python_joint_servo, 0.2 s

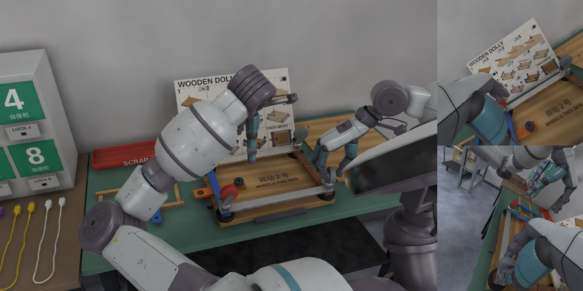R joints 133 65 -89 123 109 -59 -21, 599 -153 126, 0 0 -100, 23 97 1, 18, tips 22 36 153, 31 74 154, 6 74 153. L joints 106 33 -45 122 52 -115 61, 688 86 213, 0 0 -100, -100 0 0, 119, tips 21 14 152, 30 -130 154, 6 -130 154. Torso joints 277. Base. Camera -89 341 771, 80 -19 -57, -25 -97 -3
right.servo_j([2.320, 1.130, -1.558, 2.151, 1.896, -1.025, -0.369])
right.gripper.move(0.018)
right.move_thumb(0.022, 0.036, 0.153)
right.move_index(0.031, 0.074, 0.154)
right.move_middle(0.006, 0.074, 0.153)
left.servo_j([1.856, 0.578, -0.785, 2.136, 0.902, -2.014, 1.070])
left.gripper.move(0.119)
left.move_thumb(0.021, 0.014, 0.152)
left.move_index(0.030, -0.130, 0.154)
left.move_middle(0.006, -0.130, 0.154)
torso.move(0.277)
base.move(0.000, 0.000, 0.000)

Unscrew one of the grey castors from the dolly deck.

right.servo_j([2.305, 1.102, -1.538, 2.096, 2.006, -1.098, -0.584])
right.gripper.move(0.003)
right.move_thumb(0.022, 0.064, 0.144)
right.move_index(0.030, 0.058, 0.148)
right.move_middle(0.007, 0.068, 0.151)
left.servo_j([1.858, 0.577, -0.785, 2.135, 0.904, -2.014, 1.069])
torso.move(0.276)
